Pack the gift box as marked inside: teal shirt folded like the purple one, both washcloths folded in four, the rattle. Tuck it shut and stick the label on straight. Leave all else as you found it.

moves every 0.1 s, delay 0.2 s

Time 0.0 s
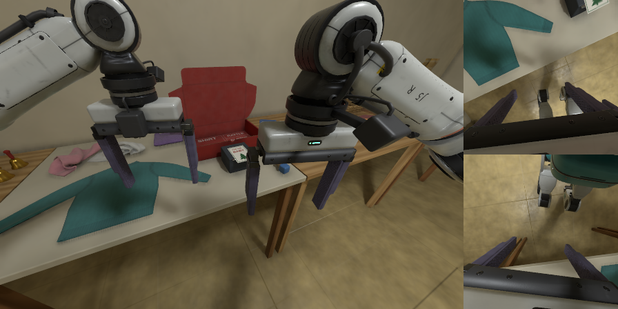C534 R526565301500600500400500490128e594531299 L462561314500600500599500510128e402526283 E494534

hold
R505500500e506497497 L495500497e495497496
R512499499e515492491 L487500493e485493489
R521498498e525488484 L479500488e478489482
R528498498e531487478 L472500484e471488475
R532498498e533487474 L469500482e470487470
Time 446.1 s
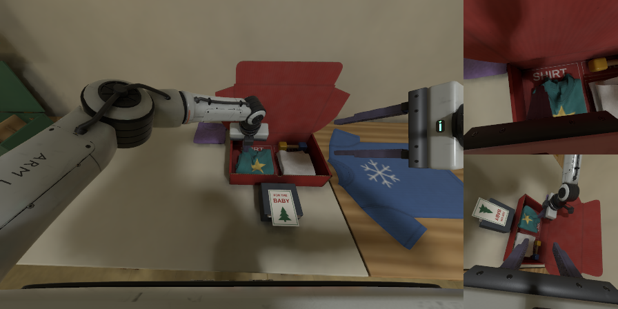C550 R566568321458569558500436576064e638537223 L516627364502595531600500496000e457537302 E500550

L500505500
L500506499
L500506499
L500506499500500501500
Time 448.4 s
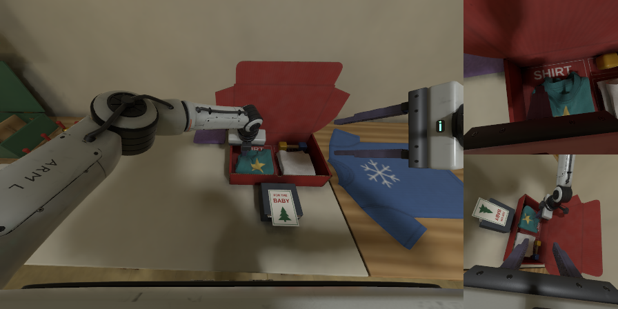C550 R566568321458569558500436576064e638537223 L513633364501595531600500496000e456541302 E500550

L496501502
L496500501
L496500501
hold
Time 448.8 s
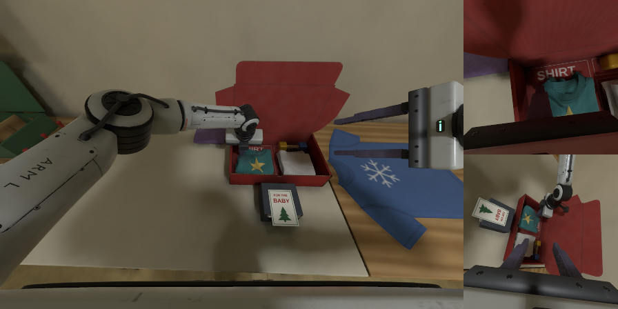C550 R566568321458569558500436576064e638537223 L511633365501595531600500496000e454541302 E500550

L499500500
hold
hold
hold
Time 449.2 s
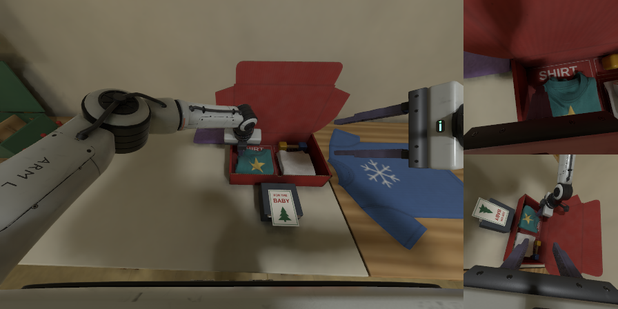C550 R566568321458569558500436576064e638537223 L510633365501595531600500496000e453541303 E500550

L500495500
L500489499
L500483499
L500480499
L499479499500500500500
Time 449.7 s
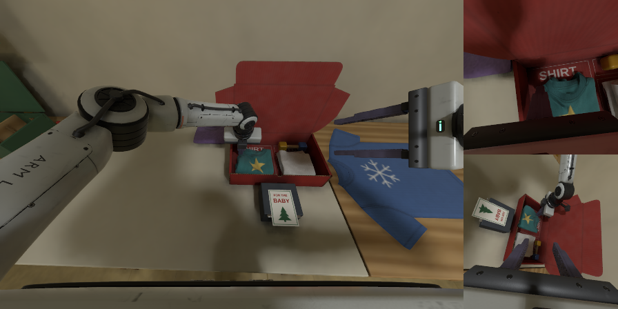C550 R566568321458569558500436576064e638537223 L510630365501595531600500496000e452538303 E500550

L499480497e493484500
L498479495e493482500
L498480494500500500500e493483500
L499481494
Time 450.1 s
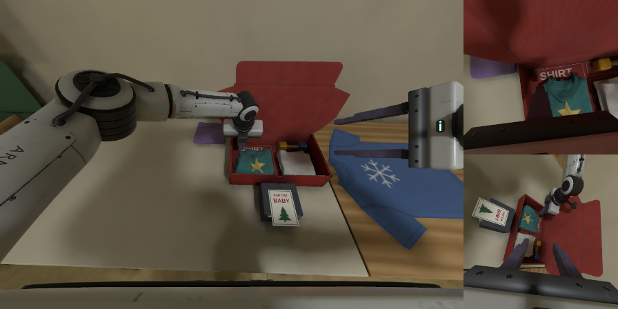C550 R566567321458569558500436577064e638537223 L510621364501595531600500496000e449530303 E500550

L499483494
L499487495
L499491496
hold
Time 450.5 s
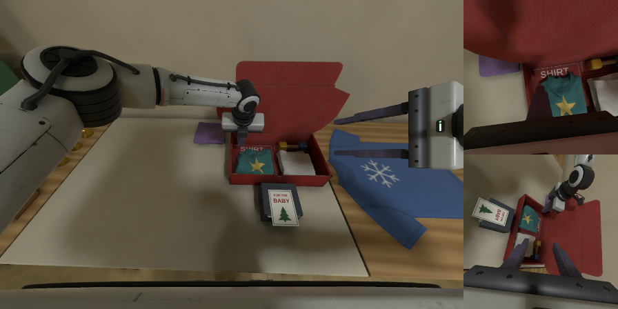C550 R566568321458569558500436576064e638537223 L509613361501595531600500496000e446525303 E500550

hold
hold
L500500500
R500498501500500500504 L499499499500501500514
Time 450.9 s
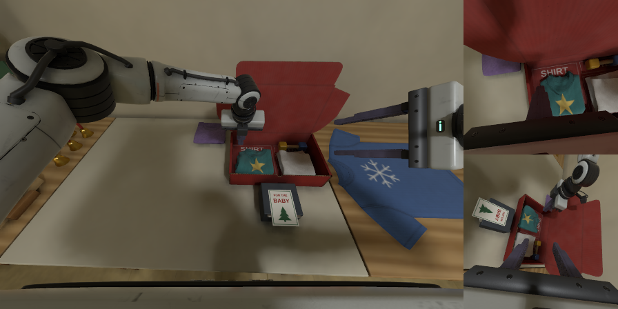C550 R566568321458569558500436576064e638537223 L509611360501595531600500496000e446525303 E500550

R502489506 L496495496502503499507
R504478513499500500500 L492490492503506499509
R506468519498501500500 L485485489504510499500
R507461523498501500500 L481481487506512499514
R507462525 L480479486506513499500e461478491
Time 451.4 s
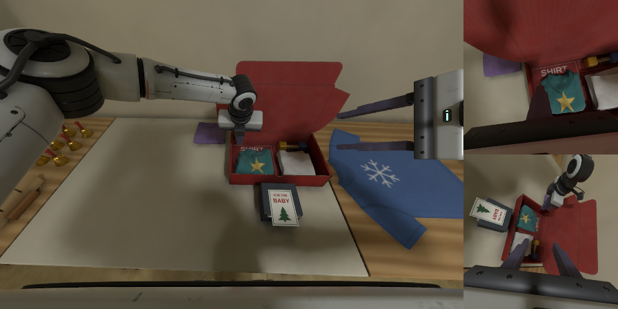C550 R567561325458570558500436577064e638534230 L507608358504594534599499489000e437520302 E500550

R508466525499501500500 L481479488506514499520e463481489
R509471524498501500500 L482479493506514498500e464486488
R508474524498501500503 L483480497505513498507
R507478523498501500500 L482480500505513498500
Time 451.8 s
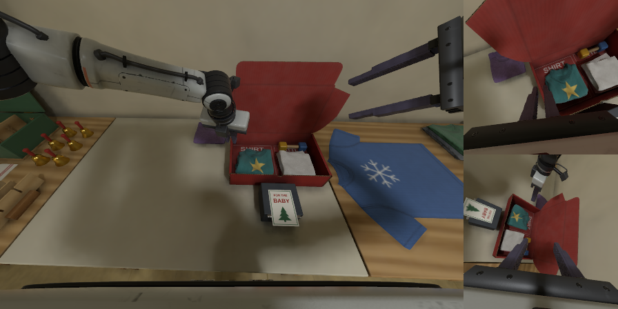C550 R571545336458572556501439579068e636527242 L498599352514590542595500469020e420512298 E500550

R507481522 L480480501505513497507
R507484521499501499500 L478479503505514497500
R506487520498501499504 L477480504504514497507
R505490520498501500500e491487516 L478481504504513496500
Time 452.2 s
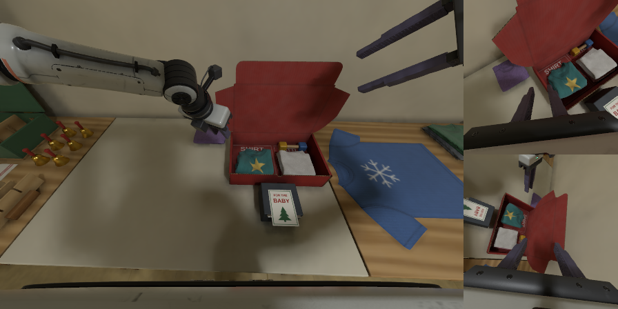C550 R574536346458573554502441581071e632521252 L490590352527585545587499450034e404511291 E500550

R505493519499501500500 L479482505504513496507
R505494517499501500500 L481481504505514497500
R504497517498501500503 L483482504505514497508
R503500518498501500500 L487483506504514496500
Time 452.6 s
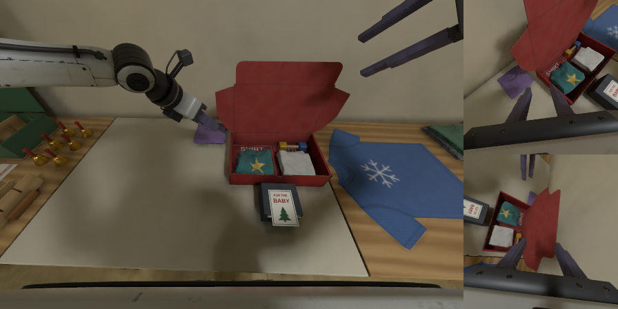C550 R576532354459575552502444583075e628517259 L480581354540580544575499434048e390514282 E500550

R501504519498501500503 L492484508503514496509
R496511519497501500500 L497485515503514497500
R491517518496501500500 L501486523503514497508
R488522517496500500500 L505488529502513497500e517509518
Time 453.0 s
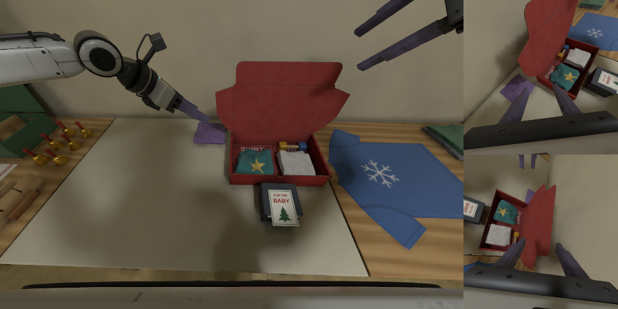C550 R577532362459577549503447585081e624515266 L475574357554575538559499419065e385520280 E500550

R487522516497500500504 L507489531502512497504e523506521
R489519512 L508491525502509498500e521507518
R492514508499500500500 L506495517502506499500e517507515
R495507504 L503497509502503499500e509503508
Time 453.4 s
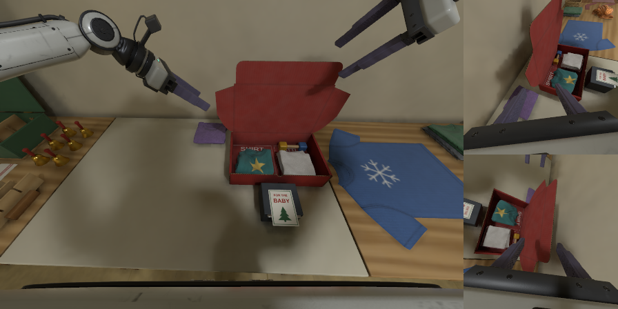C550 R572541369459580545503452588085e620516273 L477568369564572529542499409077e394523288 E500550

hold
L500500501
hold
hold
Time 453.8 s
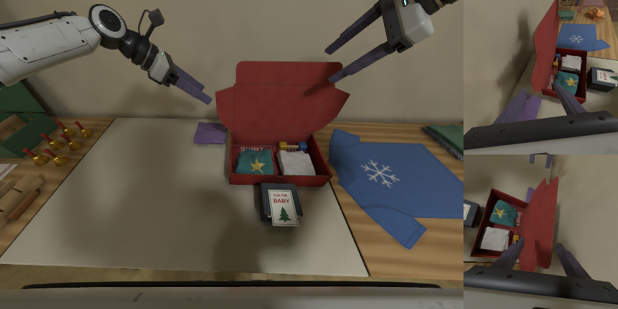C550 R570544371459580544503453588085e619516274 L479567373566570527538500408077e396524290 E500550

hold
L499500500
hold
hold
L500500501
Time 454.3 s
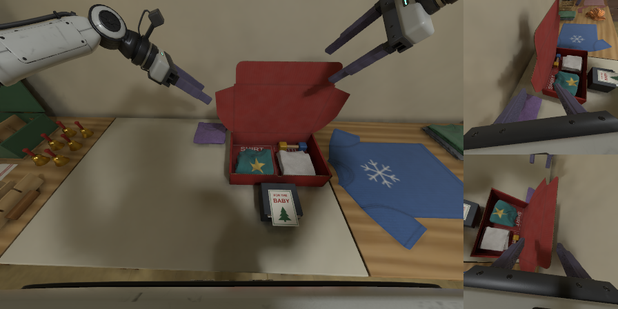C550 R570544371459580544503453588085e619516274 L478567373565570528539500408077e396524290 E500550

hold
hold
R500501500
R499503502
R498505503
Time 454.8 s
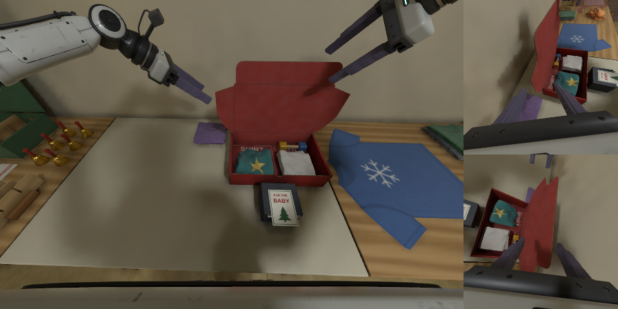C550 R570544371459580544503453588085e619516274 L478567373565570528539500408077e396524290 E500550

R497505503
R497505503
R498505503
R498505503
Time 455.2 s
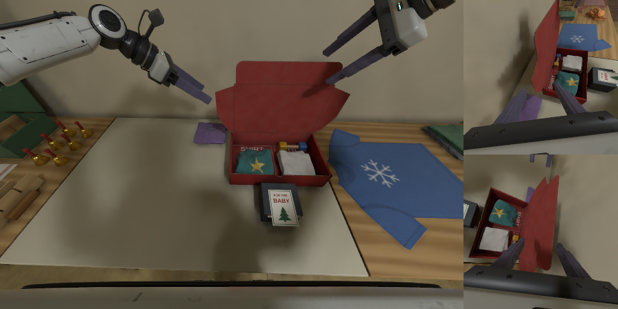C550 R569546372459580544503453588085e619517275 L478567373565570528539500408077e396524290 E500550

R498504502
R498504502
R498505502
R498505503
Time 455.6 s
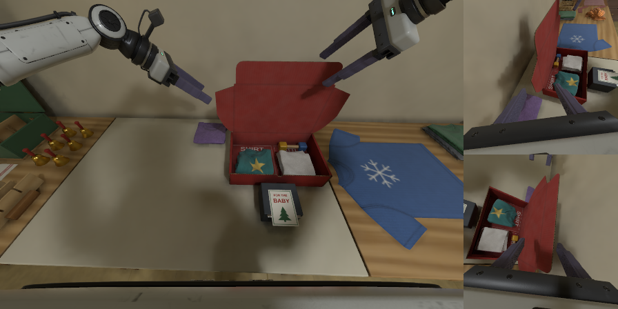C550 R568548373459580544503453588085e618518275 L478567373565570528539500408077e396524290 E500550

R497505503
R497504503
R498504502
R498505502
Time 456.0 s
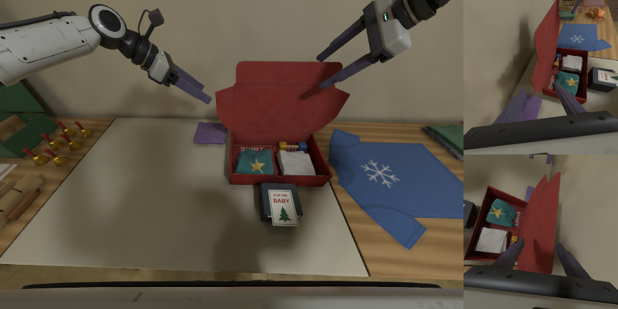C550 R567550374459580544503453588085e617518276 L478567373565570528539500408077e396524290 E500550

R498505502
R497505503
R497504503
R498504503
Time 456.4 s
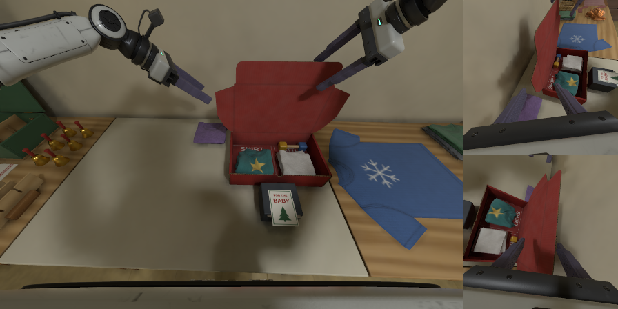C550 R566552375459580544503453588085e617519277 L478567373565570528539500408077e396524290 E500550

R498504502
R498504502
R498504502
R498504503
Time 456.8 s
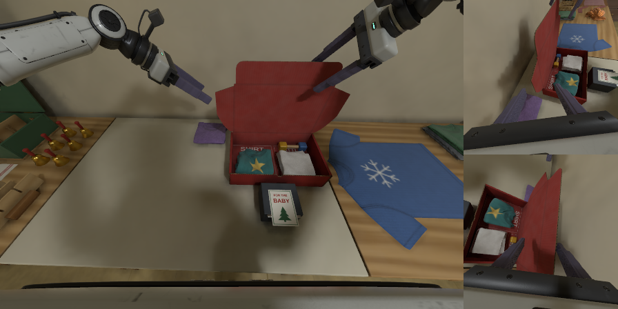C550 R565554377459580544503453588085e616520278 L478567373565570528539500408077e396524290 E500550

R498505503
R498505502
R498504502
R498502502
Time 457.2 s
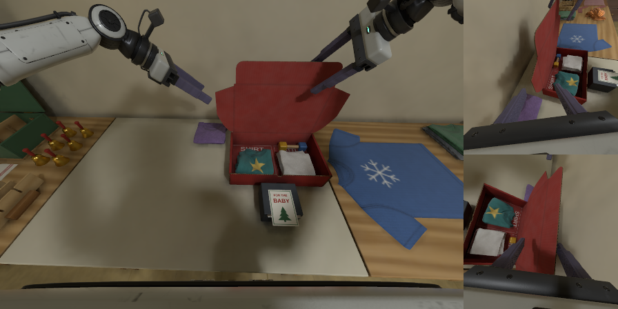C550 R564556378459580544503453588085e616520279 L478567373565570528539500408077e396524290 E500550

R499501501
hold
hold
R500500499501500500491
R500500499502500500475
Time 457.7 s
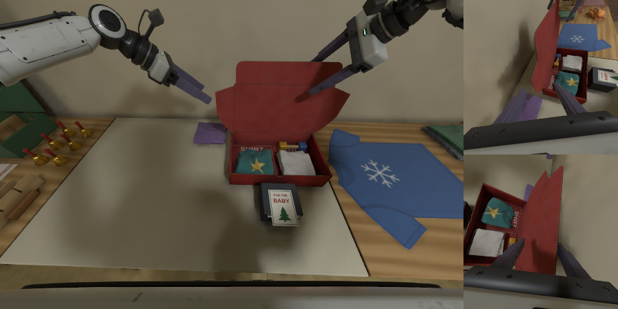C550 R564557378459580544503453588085e615520279 L478567373565570528539500408077e396524290 E500550

R501500498504501500500
R501500498505501500460
R500501498506500500460
R500501499506500499460
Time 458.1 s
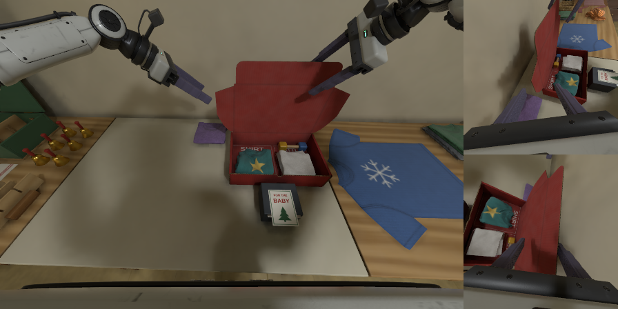C550 R564557377460578548504449586085e618521276 L478567373566570528539500408077e396524290 E500550

R500501499505500500500e506500493
R499501500505499500500e506500492
R500501500505500500460
R500504500504500500460
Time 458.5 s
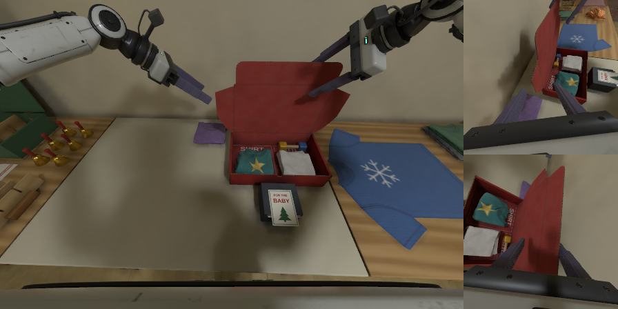C550 R564557377460573555504441581069e622522273 L478567373566570528539500408077e396524290 E500550

R500504500505500500467 L500501500
R500504500504500500465
R500504500503500500500
R500502503503500500500
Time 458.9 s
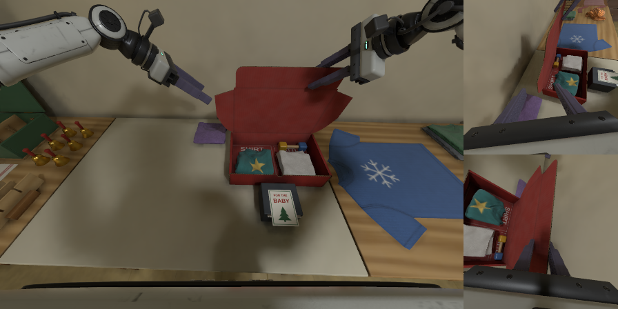C550 R564557377460569560503435576015e624524270 L478567373566570528539500408077e396525290 E500550

R500502502502500500497
R500502502
hold
hold
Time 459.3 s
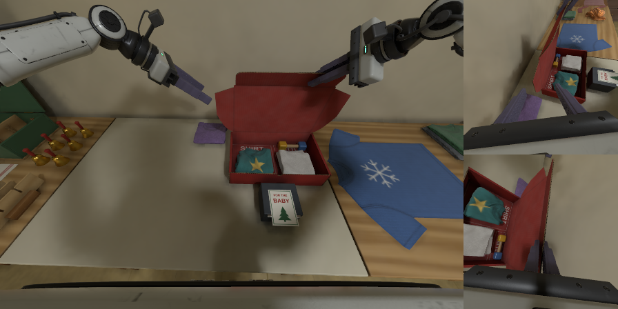C550 R564558377460568562503434575009e624524270 L478567373565570528539500408077e396525290 E500550

hold
R500502501504500500496
R500502499507500500500
R499500498509501501506
R500500500500500500500
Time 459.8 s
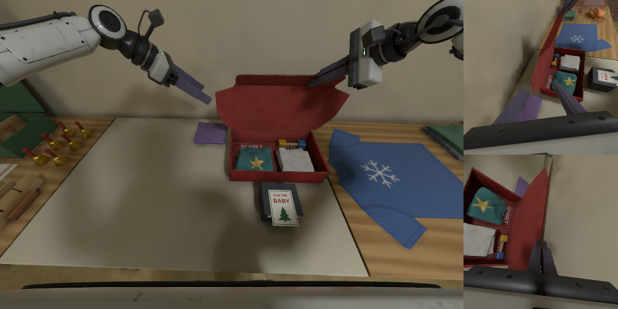C550 R564559377461566564502431572003e625525268 L478567373565570528539500408077e396524290 E500550

R500499501
hold
hold
hold
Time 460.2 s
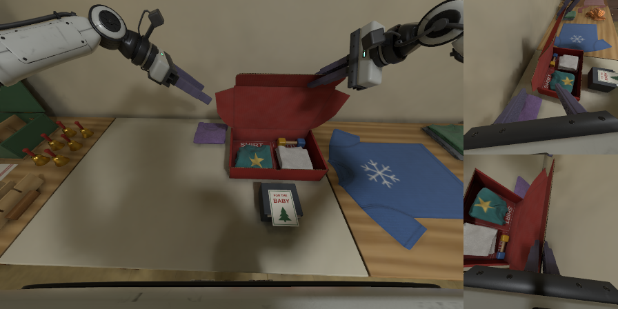C550 R564559377461567563502432573009e625525268 L478567373565570528539500408077e396524290 E500550

hold
hold
L498503489499501502494
L495506477498502504484
L495508467498503507500
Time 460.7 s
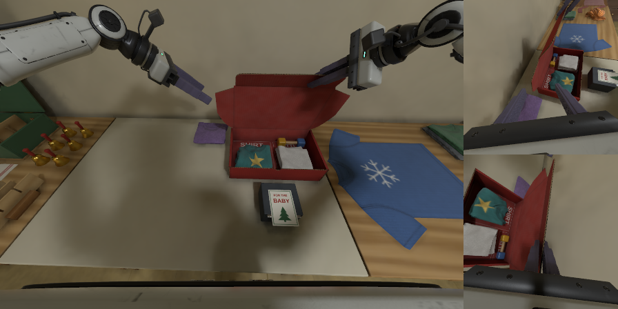C550 R564559377461566564502431573009e625525268 L478568371565571527538500408077e395524289 E500550

L497511462497504508474
L501514466496505509500e495492494
L504516473496505509491e502490499
L510517480497506508500
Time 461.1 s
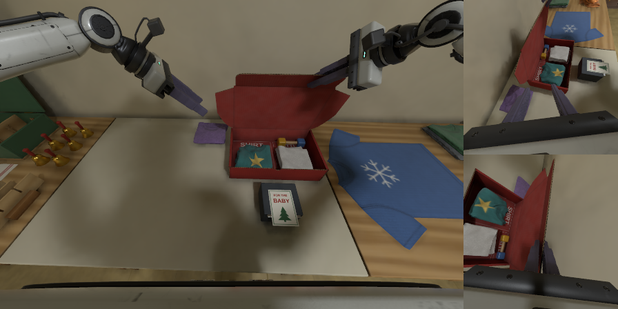C550 R564559377461566564502431573009e625525268 L477573356558579521533501406051e390522285 E500550

L515519484498507507496
L520520485498508507500
L524521484498507507496
L527523484499507507500
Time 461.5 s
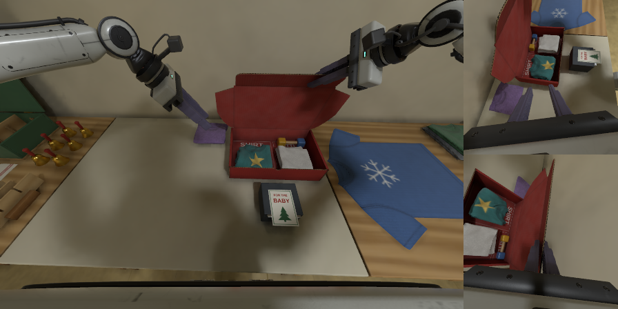C550 R564558377461566564502432573009e625525268 L483581348550586513523501403043e395520288 E500550

L529525485499507507496e527498516
L530525486499507507500
L529523488499507507497
L527523490499507507500
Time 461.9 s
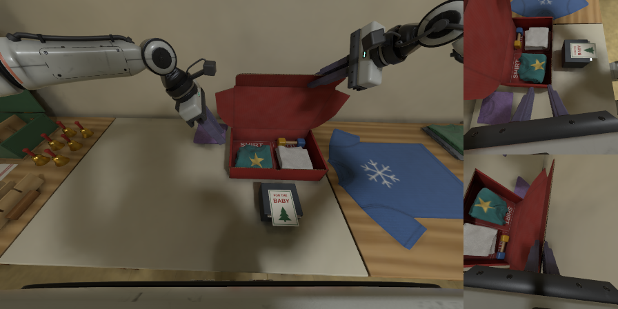C550 R564559377461566564502432573009e625525268 L495592342541591506513501401035e407520295 E500550

L526524491499506506500
L525525491499505506500
L524524492500505505497e531505508
L522523493501504504500
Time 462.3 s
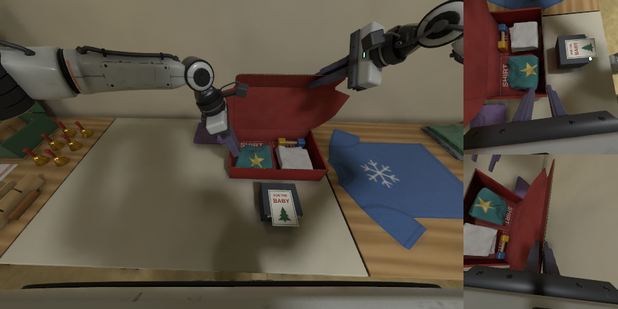C550 R564559377461567564502432573009e625525268 L507602337532595501503500400032e421523301 E500550

L518520495501503503500
L514517496500503503500
L510513497
L505507499500501501500
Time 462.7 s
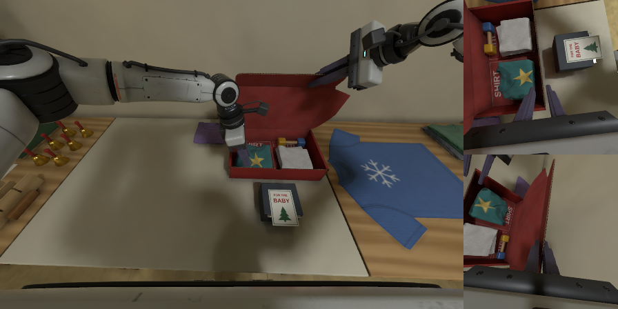C550 R564558377461567564502432573009e625525268 L515611335526596499498500400029e432526303 E500550

L501502500500500500503
hold
hold
hold
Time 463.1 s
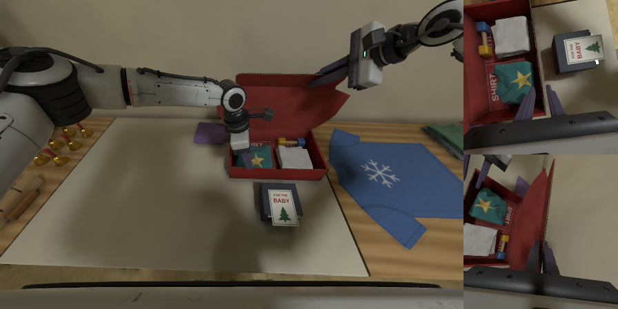C550 R564558377461566564502432573009e625525268 L516613334526597499497500400029e434527303 E500550

L500500500500500500503
L500500500500500500496
hold
hold
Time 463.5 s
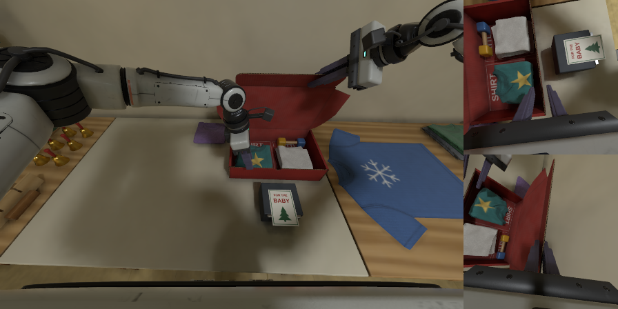C550 R564558377461566564502432573009e625525268 L516613334526597499497500400031e434527303 E500550

hold
L500502500
L501504500
L502506500
L502506500
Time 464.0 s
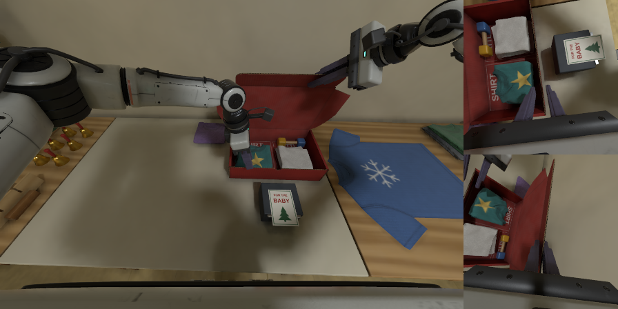C550 R564558377461566564502432573009e625525268 L516613334526597499497500400028e434527303 E500550

L502506500
L502506499500500500503
L502506499
L502505500
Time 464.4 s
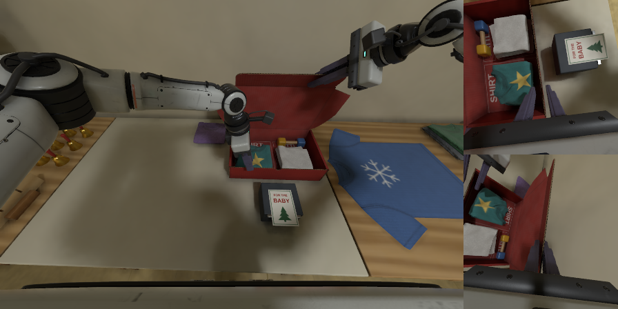C550 R564558377461566564502432573009e625525268 L517616334526597499497500400028e435529304 E500550

L502505500
L501505500501500500503
L501506500501500500495
L502505500
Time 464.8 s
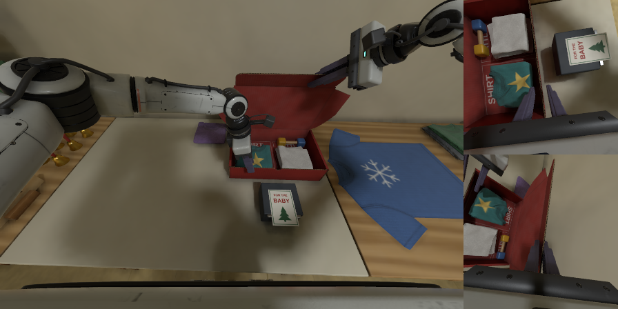C550 R564558377461566564502432573009e625525268 L518618334526597499497500400031e436530304 E500550

L502505500e506500501
L502506500500500500505
L502505500
L502506500
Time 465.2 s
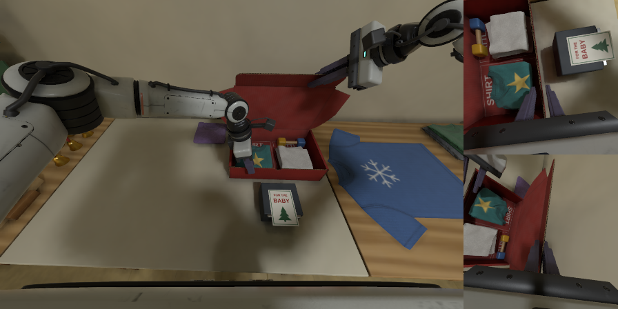C550 R564558377461566564502432573009e625525268 L519620334526597500497500400026e437531304 E500550

L502506500
L501505500
hold
hold
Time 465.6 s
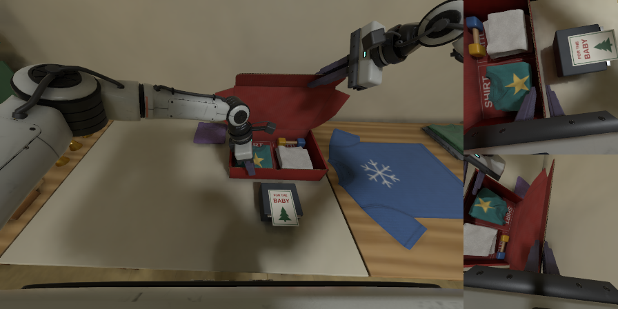C550 R564558377461566564502432573009e625525268 L520623334526597500497500400026e438533304 E500550

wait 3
L500499500500500500487
L500499500500500500474
hold
hold
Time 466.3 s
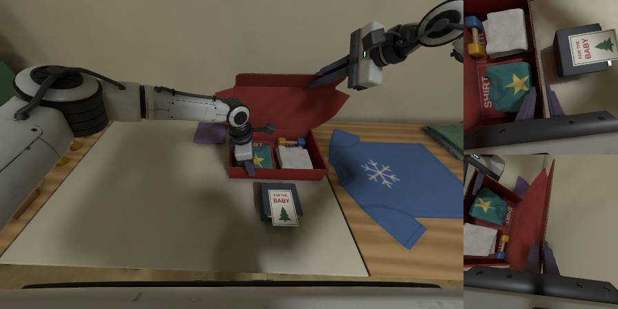C550 R564558377461566564502432573009e625525268 L520623334526597500497501400018e438532304 E500550

L501500500
hold
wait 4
R500501499503500500497 L500500500
R500502497506500501500 L500499499
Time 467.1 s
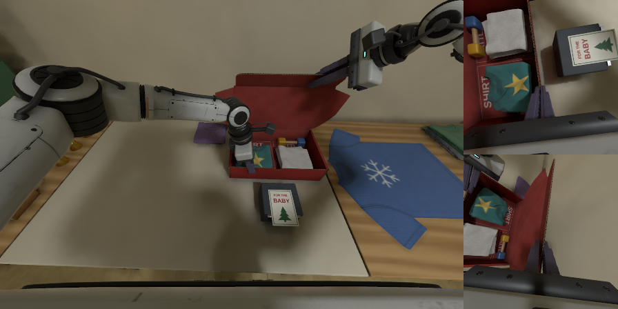C550 R564558377461566564502432573009e625525268 L520623334526597500497501400003e438532304 E500550

R500503496508500501500 L499499498
R500504495510500500505 L499499497
R500504495511500500500 L499499497
R500502497511500500500 L499499497499500500500
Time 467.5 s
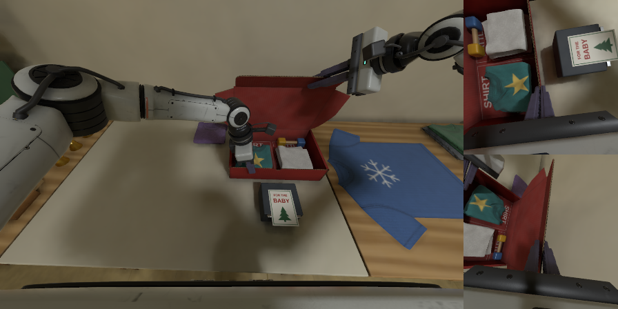C550 R564559375461559570502424565004e628527263 L520623333526597500497501400003e438532304 E500550

R501502497511500500500 L499499497
R500500501498500500500 L500500501500500500500
hold
hold
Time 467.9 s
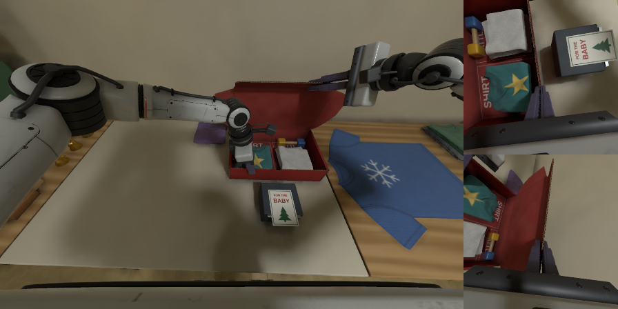C550 R564560374461553575502419559006e630529260 L519623333525597500497501400003e438532304 E500550

R501500500
hold
R500500500501500500497
hold
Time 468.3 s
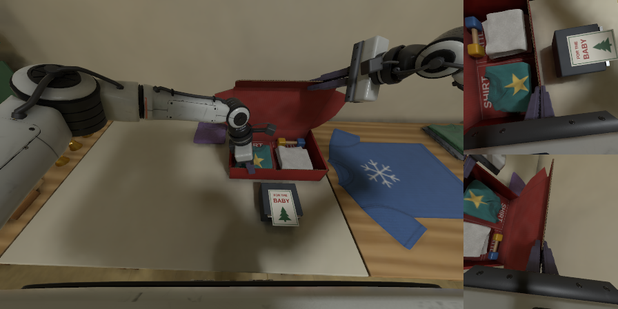C550 R563560374461555573502421561006e630528261 L519623333526597500497501400003e438532304 E500550

hold
L500499501
R501498501502501501500
L500499501
R500499500
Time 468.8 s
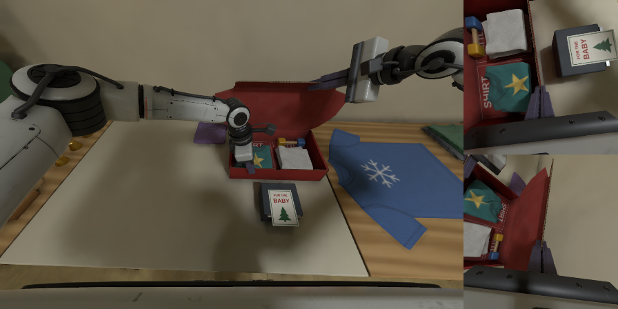C550 R563560374461556573502421561003e630528261 L519623333526597500497501400003e438532304 E500550

R500499500502500500500
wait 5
L501499499
hold
hold
